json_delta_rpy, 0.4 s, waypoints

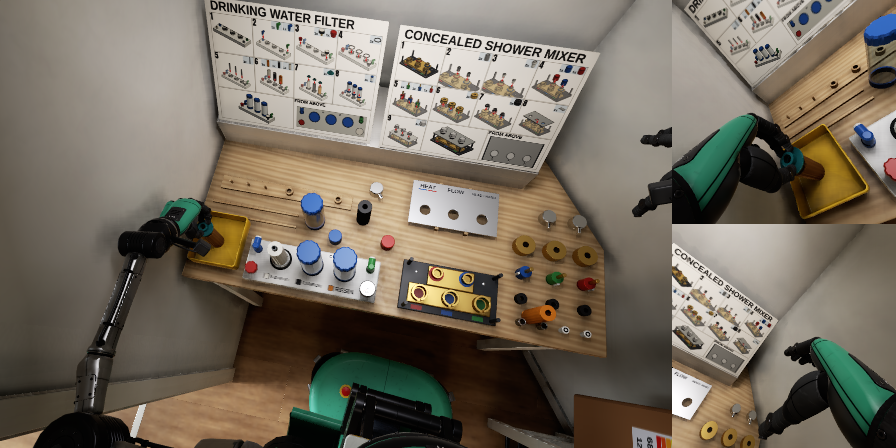R 585 -208 465, 21 0 -98, 98 0 21, 96, tips 15 -12 123, 21 106 124, 4 106 125, -13 107 122, -28 104 102. L 402 587 141, 0 0 -100, -100 -8 0, 17, tips 15 -31 124, 24 -62 125, 6 -63 125, -10 -40 62, -21 -39 56. Base. Camera 204 191 1023, 30 9 -95, 25 -97 -1

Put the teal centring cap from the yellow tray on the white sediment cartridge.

{"right": {"position": {"x": -0.1, "y": -0.3, "z": 0.0}}, "left": {"position": {"x": 3.3, "y": -72.8, "z": 31.3}, "rotation": {"roll": -0.6, "pitch": 7.9, "yaw": -0.4}, "grip": 0.01, "thumb": {"thumb_x": 1.2, "thumb_y": -7.0, "thumb_z": -1.9}, "index": {"index_x": -1.0, "index_y": 4.9, "index_z": -0.6}, "middle": {"middle_x": 0.0, "middle_y": 3.1, "middle_z": -0.9}, "ring": {"ring_x": 0.0, "ring_y": -1.1, "ring_z": -2.5}, "little": {"little_x": -0.2, "little_y": -1.3, "little_z": -2.8}}}
